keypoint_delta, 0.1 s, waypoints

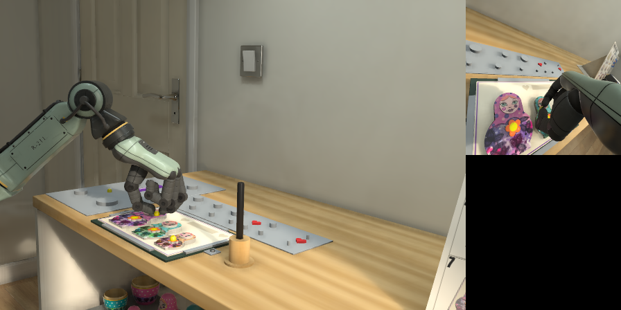R -143 306 987, 0 100 0, 100 0 -6, 0, tips 22 43 129, 25 67 131, 8 53 79, -13 51 70. Camera 1140, 0 18 98, 100 -3 0

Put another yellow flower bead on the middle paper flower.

R500506467500500499500500499t501504498i501496498m500500500r500500500
